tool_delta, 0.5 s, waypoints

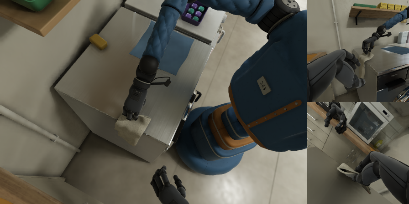R -9 720 243, -10 97 -20, -40 -22 -89, 0, tips 17 34 124, 24 52 125, 6 50 125, -13 48 121. L 123 704 19, 3 74 67, 84 34 -42, 42, tips 17 -18 124, 26 -76 124, 6 -76 124, -15 -76 121. Camera 1618, 9 92 39, 100 -9 0

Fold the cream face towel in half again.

R502449488500501500500t505537482i498477489m500489494r500500500 L500500501500500500501t500500500i500500500m500500500r500500500
